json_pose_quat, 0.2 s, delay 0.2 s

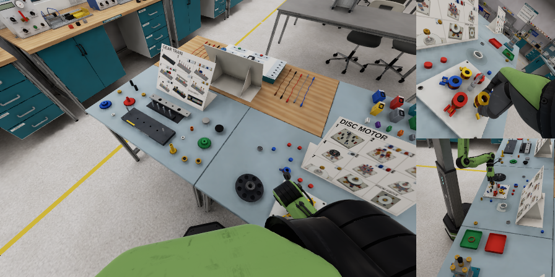R 164 -382 72, 0 -1 -100, -54 -84 1, 16, tips 15 25 124, 15 67 125, 7 45 63, -10 43 56. Base. Head -10 56. Camera 120 -13 782, 55 -10 -83, -18 -98 0
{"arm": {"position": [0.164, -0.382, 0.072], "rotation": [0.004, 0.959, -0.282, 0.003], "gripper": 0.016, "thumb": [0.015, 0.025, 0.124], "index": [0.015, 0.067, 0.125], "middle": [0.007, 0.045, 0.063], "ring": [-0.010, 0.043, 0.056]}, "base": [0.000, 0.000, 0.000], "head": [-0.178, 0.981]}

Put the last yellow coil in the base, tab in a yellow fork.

{"arm": {"position": [0.159, -0.387, 0.062], "rotation": [0.008, 0.955, -0.295, 0.002], "gripper": 0.000, "thumb": [0.017, 0.044, 0.118], "index": [0.018, 0.047, 0.119]}}
